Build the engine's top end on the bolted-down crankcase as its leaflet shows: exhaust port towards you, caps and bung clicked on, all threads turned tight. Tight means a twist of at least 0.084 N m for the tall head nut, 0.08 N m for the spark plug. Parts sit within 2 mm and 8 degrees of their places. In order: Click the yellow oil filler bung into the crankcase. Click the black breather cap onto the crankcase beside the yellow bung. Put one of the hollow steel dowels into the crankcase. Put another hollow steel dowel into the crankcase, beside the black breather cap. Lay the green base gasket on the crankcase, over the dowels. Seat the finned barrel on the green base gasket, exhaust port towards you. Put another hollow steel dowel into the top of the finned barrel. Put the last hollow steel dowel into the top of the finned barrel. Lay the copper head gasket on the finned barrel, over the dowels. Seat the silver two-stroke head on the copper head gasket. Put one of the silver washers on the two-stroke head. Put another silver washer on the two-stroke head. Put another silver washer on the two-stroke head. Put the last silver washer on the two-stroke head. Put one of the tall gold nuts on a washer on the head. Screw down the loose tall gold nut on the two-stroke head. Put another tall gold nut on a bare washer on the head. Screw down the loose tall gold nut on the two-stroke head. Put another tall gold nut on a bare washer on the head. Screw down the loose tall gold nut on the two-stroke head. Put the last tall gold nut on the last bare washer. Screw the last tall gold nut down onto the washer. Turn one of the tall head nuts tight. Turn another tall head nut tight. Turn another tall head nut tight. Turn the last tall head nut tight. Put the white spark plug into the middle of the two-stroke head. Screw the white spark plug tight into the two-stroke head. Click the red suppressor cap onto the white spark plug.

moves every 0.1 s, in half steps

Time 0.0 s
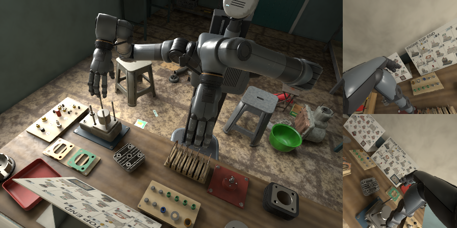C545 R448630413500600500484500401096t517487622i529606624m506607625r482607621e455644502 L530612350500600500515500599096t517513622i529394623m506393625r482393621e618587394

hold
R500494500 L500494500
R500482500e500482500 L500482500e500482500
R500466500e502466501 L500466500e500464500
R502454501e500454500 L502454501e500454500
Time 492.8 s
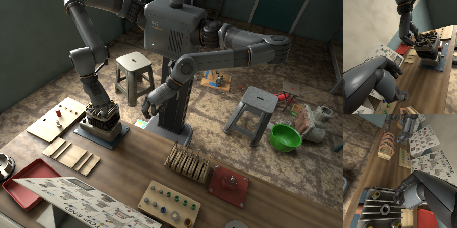C545 R441656405489598517555520419002t518539623i524553623m506562625r487540559e403572492 L499645396500600500586500552047t517485624i526422625m506422625r487460566e607585430

R493498491497592501500i500495498r500501498e528440505
R493498491499590502500
R492498493500588500500e512482496
R492498493497596501500t500518493i500496499r500502499e503504493
R490498494499606502500e512502481
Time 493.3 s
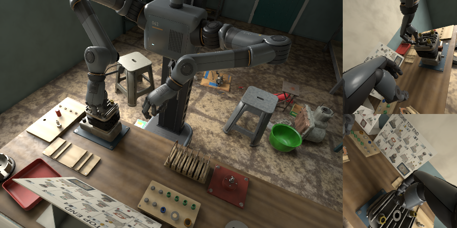C545 R442656404507598519473520406002t518538623i524553623m506561625r487542557e408563491 L499645396500600500586500552047t517485624i526422625m506422625r487460566e607585430

R489498496499616502500e530492469
R488498497499618502500e542488461 L498500499
R487498499499616502500e546494456
R488498502502616501500e546500454
R488498502502618501500e546506454
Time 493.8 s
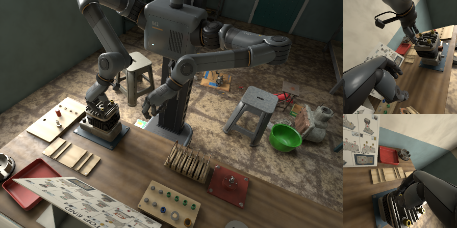C545 R442656403522597503404522482002t517538623i524552624m506561625r486543556e418562481 L499645395500600500586500552047t517485624i526422625m506422625r487460566e607585430

R490498504501618503500e545510458
R493498506501618503500e548508461 L499500502
R495498507502616501500e542514465
R495498507502588501500e524514477
R498498506500542500500
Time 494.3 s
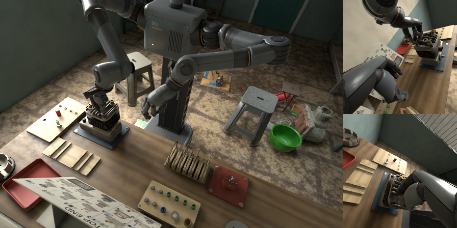C545 R441656403516598484430522568002t516538623i524552623m506561625r486543556e428565471 L499645395500600500586500552047t517485624i526422625m506422625r487460566e607585430

R498498506500510500500
Ri500498499m500488494
hold
R498500506t500509497i500499500m500494497
R495500507t500499500i500499500m500499500
R495500507500474500500i500501500m500501500
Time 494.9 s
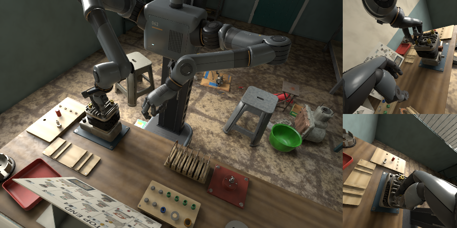C545 R441656403516597484432522569003t516537624i524552624m506561625r486543556e428566471 L499645395500600500586500552047t517485624i526422625m506422625r487460566e607585430

R496502505502426501500t500499500i500502500m500502500
R497500501502394501500t500500499i500504500m500503500e476478529 L499498502
R499500502500382500500t499499499i500504500m500504500
R501500503500380500500t499494499i501510501m500506500r500499504e460482542
R501500503500380500500t499494499i501509501m500503500r500499505
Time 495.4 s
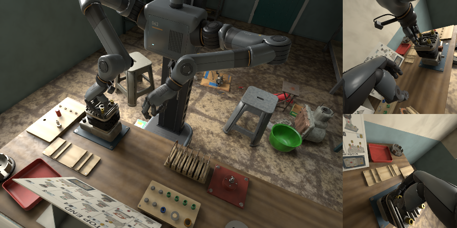C545 R441656403521598504405522479017t517530623i525560624m506567625r487542558e421562479 L499645395500600500586500552047t517485624i526422625m506422625r487460566e607585430

R501500503500380500500t499495500i501508501m500500499r500499505e453494548
R504502501500380500500t500498500r500499505
R506500500500378500500t500500501r500499505e454508544
R504500501500380500500m500499500r500499504
R501500503500386500500t500501500e468514532
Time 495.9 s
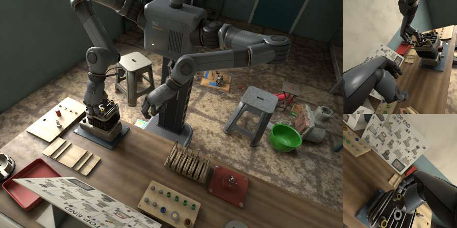C545 R441656404507598520466521408022t516527624i525565625m506566624r487541565e409563490 L499645395500600500586500551047t517485624i526422625m506422625r487460566e607585430

R501500503498398499500
R501498503498404499500r500500501
R501498503500408500500
R501500503500410500500
R501500503500408500500
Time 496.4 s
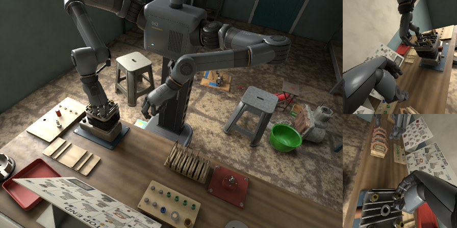C545 R440656404489598517551520416021t517528624i525565625m506565624r487540567e403571493 L499645396500600500586500552047t517485624i526422625m506422625r487460566e607585430

R499500502500402500500
R499500502500396500500
R499502502502390501500e513548458
R499500504502386501500
R499500504502384501500e533530449
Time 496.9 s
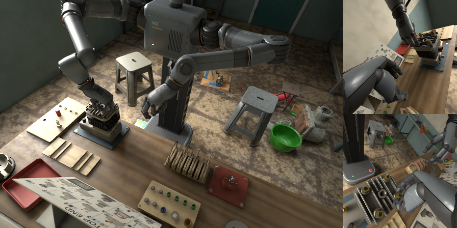C545 R440656404480598497598521506021t517528624i525565625m506565624r487540567e403584485 L499645395500600500586500552047t517485624i526422625m506422625r487460566e607585430

R499502504502382501500
R497500501501382503500e544518449
R496500500501382503500
R496498500501382503500e538506464
R496500500501384503500
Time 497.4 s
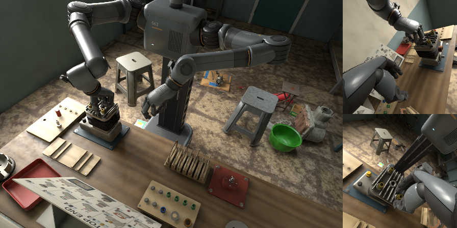C545 R440656404492598480547521586021t517528624i525565625m506565624r487540567e413589473 L499645395500600500586500552047t517485624i526422625m506422625r487460566e607585430

R496498499500384504500e522498483
R498500499500392504500
R498498499500432504500
hold
R499500497499496502500
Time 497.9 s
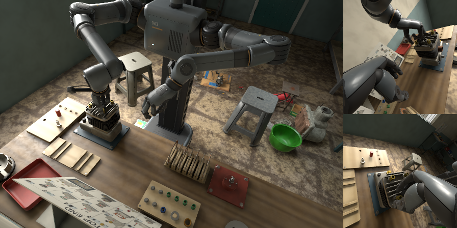C545 R440656404506598480476521595021t517528624i525565625m506565624r487540567e416589471 L499645396500600500586500552047t517485624i526422625m506422625r487460566e607585430

hold
R500500500
Rt500503500i500497500m500498500
R503496499t500505500i500495500m500496500
R505496498m500496500
Rt500505500i500495500m500496500
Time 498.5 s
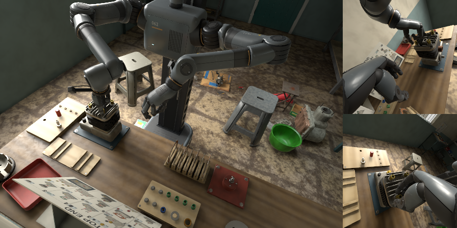C545 R440656404506598479476521595014t517532624i525561625m506562624r487540567e417589471 L499645396500600500586500552047t517485624i526422625m506422625r487460566e607585430

R500500500498508499500t500504500i500495500m500496500
R499500502498550499500t500504500i500495500m500500501e497498501
R502500501500592500500t500504500i499494500m500501500
R503500499500612500500t501503499i500498499m500497499e490498509
R504502500500616500500t501509497i500495498m500492497r500500498
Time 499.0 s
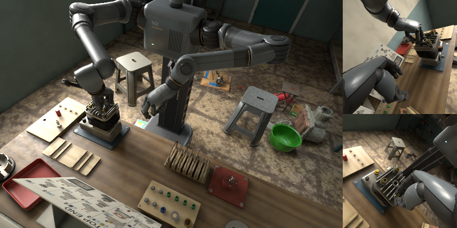C545 R440656404493598479532522592007t516536624i524556625m506562625r487540567e415589472 L499645396500600500586500552047t517485624i526422625m506422625r487460566e607585430

R504500500499616497500t502516494i499492496m500489495r500500497e467494528
R504500500499616497500t502518493i499491496m500488495
R505498498498618499500m500488495r500500497e459484544
R504498495498618499500r500500497
R502498494498616499500e467464551
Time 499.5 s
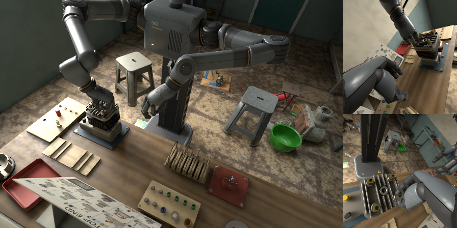C545 R440656405479598497597521512004t517537623i524555624m506561625r487541562e405586482 L498645396500600500586500551047t517485624i526422625m506422625r487460566e607585430

R502498494498614499500r500500497
R501498492498610499500
R499498491498606499500e495448535
R499498493497598501500r500501497e511434522
R499498493499594502500
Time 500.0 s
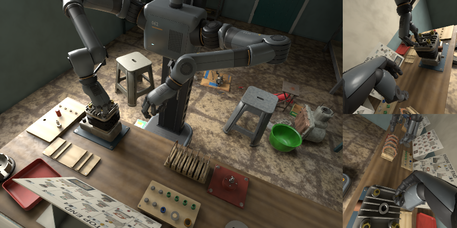C545 R441656404487598515562520424004t517537623i524555624m506560625r487541559e403572492 L499645396500600500586500552047t517485624i526422625m506422625r487460566e607585430

R498498495500590500500e526444504
R496498494498590499500
R496498494500588500500i499493498r500501499e512484496
R495498496500596500500e502506490
R495498496500608500500
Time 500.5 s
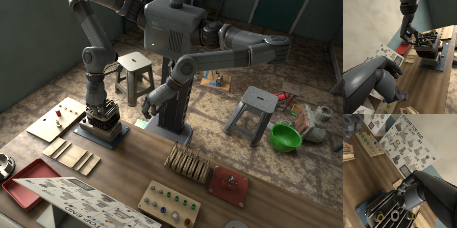C545 R442656404505598520483520404005t517536623i524555624m506559625r486542556e407565492 L499645396500600500586500552047t517485624i526422625m506422625r487460566e607585430

R495498496499614502500
R494498498499618502500e540492458
R494498498500620500500
R494498500500618500500e549498453
R495498502502618501500
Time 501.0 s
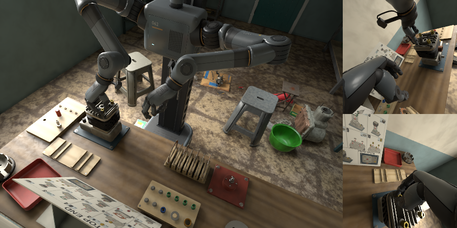C545 R442656403521598504407521472005t517536623i524555624m506559625r486542556e417564481 L499645396500600500586500552047t517485624i526422625m506422625r487460566e607585430

R495498502502618501500e550506455
R497498503500618500500e548506461
R499498504500616500500
R499498504501590498500
R499498502501544498500
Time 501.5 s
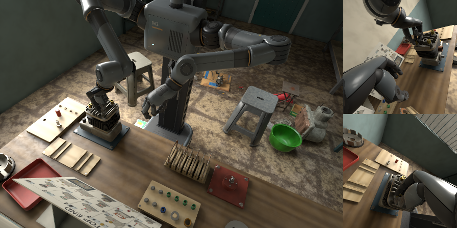C545 R441656403516598485428522566005t517536623i524554624m506560625r486542556e426567471 L499645395500600500586500552047t517485624i526422625m506422625r487460566e607585430

hold
hold
hold
R499500502t501510497i500497499m500494497
R497500503500492500500t500499500i500499500m500499500
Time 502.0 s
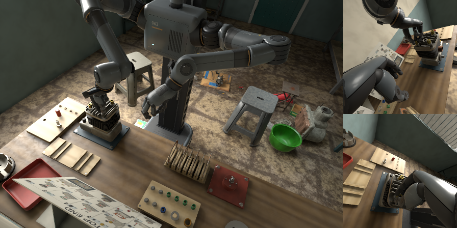C545 R441656403515598484431522569005t516536623i524554624m506560625r486542556e427567471 L499645395500600500586500552047t517485624i526422625m506422625r487460566e607585430

R497500503500452500500i500501500m500501500e493486512
R498500499500408500500t500499500i500502500m500502500
R500500500500388500500t500499500i500503500m500503500e470478533
R500500500500382500500t500498500i500503500m500503500
R502500501500382500500t500494500i501509500m500505500r500499504e457486543
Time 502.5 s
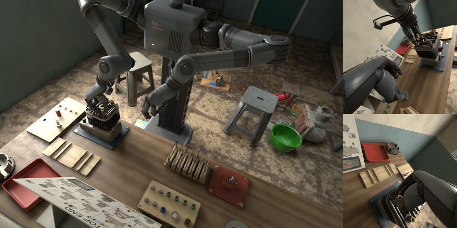C545 R441656403521598502403521488013t517531624i524558624m506564625r486542556e421563478 L499645395500600500586500552047t517485624i526422625m506422625r487460566e607585430

R504500501500382500500t500494499m500503499r500498506
R504500500500382500500r500497507e453498548
R504502500501382498500t500499500r500499506
R504500501501382498500r500500504e457510543
R501500503500386500500r500501503
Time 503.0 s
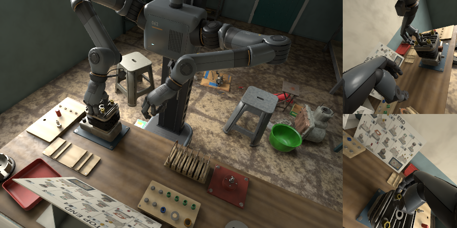C545 R441656404509598519458521412022t517527623i525565624m506566624r487540565e409563489 L499645396500600500586500552047t517485624i526422625m506422625r487460566e607585430

R501500503500394500500t500501500
R502500501501404498500r500500501e481516514
R502500501501408498500
R504500501499410497500e470558505
R502500501500410500500e461592502
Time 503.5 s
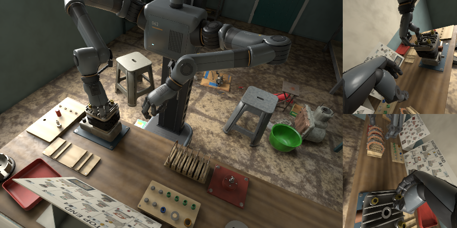C545 R441656404489598516552520417021t517528623i525565624m506566624r487540567e402572493 L499645395500600500586500552047t517485624i526422625m506422625r487460566e607585430

R497500503500404500500e471598491
R497500503500394500500
R499500504502388501500
R501498503502386501500
R502500501502416501500
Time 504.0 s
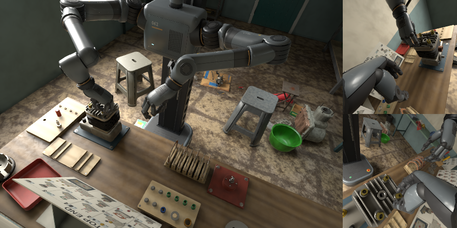C545 R440656404479598499598521497021t517528623i525565624m506566624r487540567e401590486 L499645395500600500586500552047t517485624i526422625m506422625r487460566e607585430

R502500501502464501500
R499500502
hold
Rt500501500
R502500501t500505500i500496500m500496500
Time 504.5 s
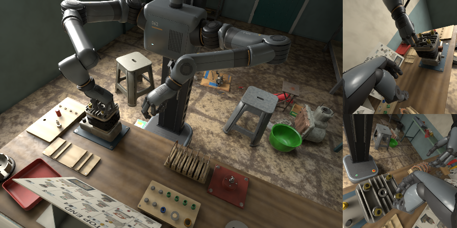C545 R440656404479598498598521505021t517528623i525565624m506566624r487540567e403591484 L499645396500600500586500552047t517485624i526422625m506422625r487460566e607585430

R504498501
R501498503501502498500t500504500i500496500
Rt500504500i500496500m500496500
Rt500504500i500496500m500496500
R500500500500502500500t500504500i500496500m500496500
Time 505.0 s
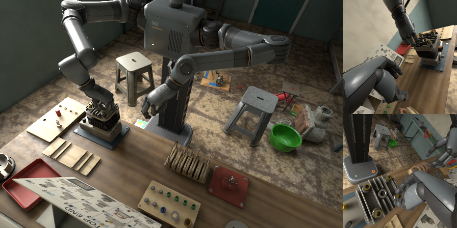C545 R440656405480598498598520504010t517534624i525560625m506561624r487540567e403591484 L499645396500600500586500552047t517485624i526422625m506422625r487460566e607585430

R501500498499534502500t500504500i500501500m500501500e492484514
R499500497499576502500t501509497i500496498m500496498r500500499
R499500497500598500500t503522491i499489496m500490495r500500497
R501500498500606500500t505533483i498481492m500482491e482464540
R501498498498606499500t505533482m500481490r500500497
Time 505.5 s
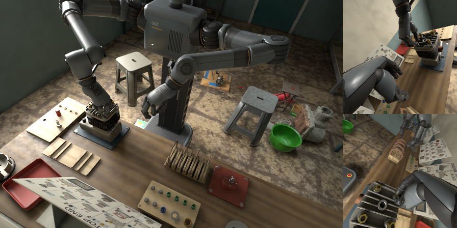C545 R441656404484598514572521434004t517538623i524557624m506561624r487540564e399585491 L499645396500600500586500552047t517485624i526422625m506422625r487460566e607585430

R499498497498602499500i499482492r500500497
R499498497500600500500r500500497e501468513
R497498497500602500500r500500497
R497498497500602500500m500480490r500500497
R497498497500606500500e514490482
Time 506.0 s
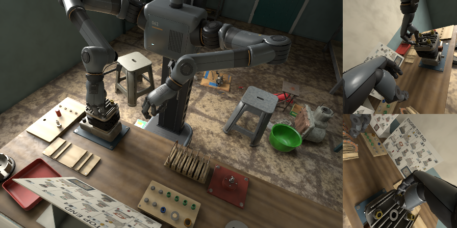C545 R441656404502598520489520403004t517538623i524557624m506560624r487540559e399578495 L499645396500600500586500552047t517485624i526422625m506422625r487460566e607585430

R494498498500610500500r500501497
R494498498500610500500e528490462
R494498500501610498500
R494498500501610498500i499484493r500501499
R493498501503610499500e538498453
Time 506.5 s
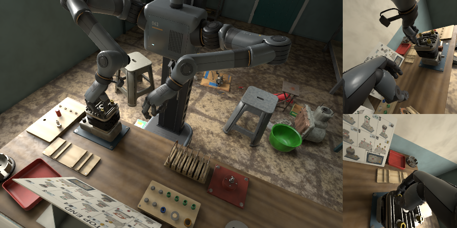C545 R441656404519598508411521460004t516537623i524556624m506560624r487542557e405577485 L499645395500600500586500552047t517485624i526422625m506422625r487460566e607585430

R495498502503612499500
R494498504503612499500
R494498504500610500500t507534482m500484491r500501500e536508463
R496498505500592500500
R498498506501552498500
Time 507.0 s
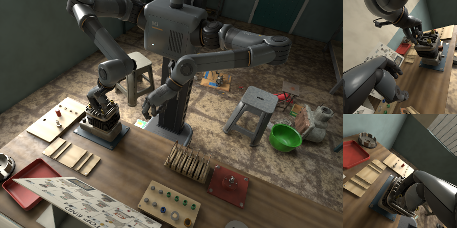C545 R441656403518598490414520547003t511537622i524553623m506560624r486543556e415579474 L499645395500600500586500552047t517485624i526422625m506422625r487460566e607585430

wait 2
Rt513535482i499488494m500482490
R498498506t508522491i499493497m500489495
R496498505499500497500t501504499i500499499m500498499
R494498504499482497500t500499500i500501500m500501500
R495498502501438498500t500499500i500502500m500502500
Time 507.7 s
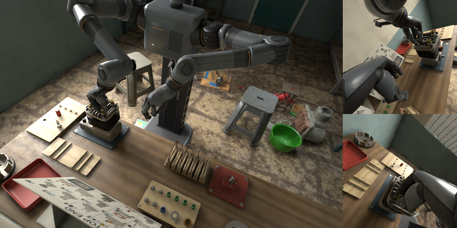C545 R441656403518598490413521545005t510535623i524553623m506560624r486543557e415579474 L499645395500600500586500552047t517485624i526422625m506422625r487460566e607585430

R497500501501402498500t501499499i500503500m500503500e470486533
R499500502501388498500t501500499i500503500m500503500
R502500501503384499500t502496499i501507501m500506500r500499503
R504502501503382499500t505496500i501508501m500504500r500498506e459496548
R504502501501382498500t506496501i501507502m500502501r500497507
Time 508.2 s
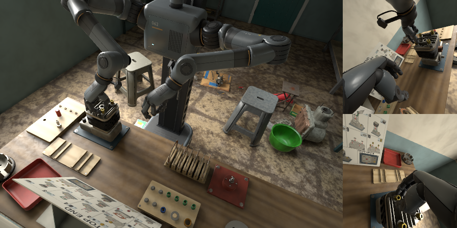C545 R440656403518598508410520460016t511530622i525559623m506565624r487542558e406577485 L499645396500600500586500551047t517485624i526422625m506422625r487460566e607585430

R506502502501382498500t504499501i500504501r500498506e463502550
R506502502501382498500i500502501r500499504
R506500502501386498500i500501500r500500503
R505502504501390498500i500501500e487504523
R504500501501394498500
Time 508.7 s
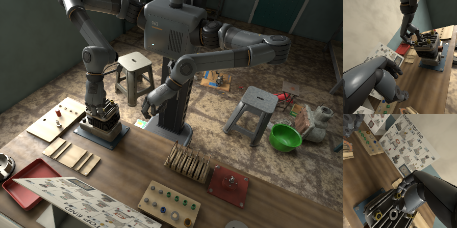C545 R440656404498598521502521402021t516528623i525565625m506566625r487540566e399578495 L498645396500600500586500552047t517485624i526422625m506422625r487460566e607585430

R502498501501400498500
R502500501501402498500
R504500501501402498500e493558486
R501500503501400498500e496572477
R499502504501394498500
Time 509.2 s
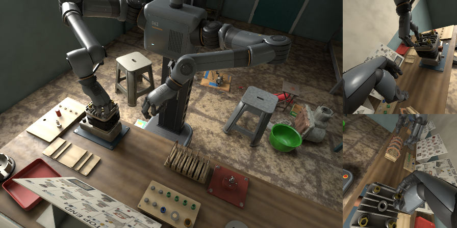C545 R440656404482598511580521443021t516528623i525565625m506566625r487540567e398588492 L499645395500600500586500552047t517485624i526422625m506422625r487460566e607585430

R501500503501408498500
R504500501500452500500
hold
hold
R499498502502500501500
